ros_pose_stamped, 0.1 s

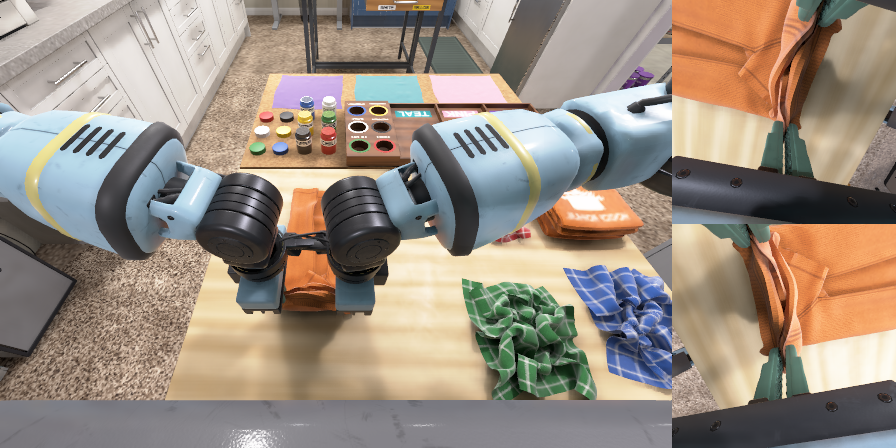R 376 -23 847, 4 0 -100, 100 0 4, 6. L 377 94 851, 4 0 -100, -100 0 -4, 5. Base. Head 0 53. Camera 198 0 1274, 61 0 -80, 0 -100 0
right_pose: {position: {x: 0.3757, y: -0.0234, z: 0.8468}, orientation: {x: 0.707, y: 0.707, z: 0.013, w: 0.014}}
right_gripper: {position: 0.0064}
left_pose: {position: {x: 0.3767, y: 0.0943, z: 0.8506}, orientation: {x: -0.706, y: 0.708, z: -0.014, w: 0.014}}
left_gripper: {position: 0.0047}
base: {forward: 0.0000, left: 0.0000, turn_left: 0.000}
head: {pan: 0.000, tilt: 0.921}

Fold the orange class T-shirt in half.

right_pose: {position: {x: 0.4059, y: -0.0264, z: 0.8608}, orientation: {x: 0.707, y: 0.707, z: 0.007, w: 0.008}}
right_gripper: {position: 0.0077}
left_pose: {position: {x: 0.4079, y: 0.0933, z: 0.8656}, orientation: {x: -0.706, y: 0.708, z: -0.008, w: 0.008}}
left_gripper: {position: 0.0019}
base: {forward: -0.0001, left: 0.0000, turn_left: 0.000}
